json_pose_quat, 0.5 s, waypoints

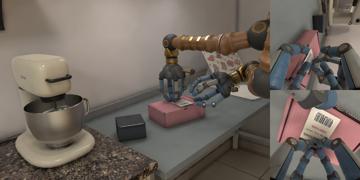R 685 34 955, 1 0 -100, 57 82 1, 20, tips 0 -20 179, 19 0 179, 1 19 179, -19 -1 178. L 544 33 986, 61 70 -38, -37 67 64, 49, tips 0 34 179, 35 0 179, 0 -35 179, -35 0 179. Base. Camera -85 955 1351, 73 -63 -27, -67 -74 -8
{"right": {"position": [0.685, 0.034, 0.955], "rotation": [0.004, 0.298, 0.955, 0.001], "gripper": 0.020, "thumb": [0.000, -0.020, 0.179], "index": [0.019, 0.000, 0.179], "middle": [0.001, 0.019, 0.179], "ring": [-0.019, -0.001, 0.178]}, "left": {"position": [0.544, 0.033, 0.986], "rotation": [0.385, -0.037, 0.829, 0.404], "gripper": 0.049, "thumb": [0.000, 0.034, 0.179], "index": [0.035, 0.000, 0.179], "middle": [0.000, -0.035, 0.179], "ring": [-0.035, 0.000, 0.179]}, "base": [0.000, 0.000, 0.000]}

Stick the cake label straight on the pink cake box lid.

{"right": {"position": [0.684, 0.033, 0.948], "rotation": [0.001, 0.298, 0.955, 0.001], "gripper": 0.022, "index": [0.020, 0.000, 0.179], "middle": [-0.002, 0.021, 0.180], "ring": [-0.027, 0.003, 0.182]}, "left": {"position": [0.505, 0.028, 0.999], "rotation": [0.396, -0.010, 0.831, 0.390], "gripper": 0.056, "thumb": [0.000, 0.037, 0.179], "index": [0.038, 0.000, 0.179], "middle": [0.000, -0.038, 0.179], "ring": [-0.038, 0.000, 0.179]}}
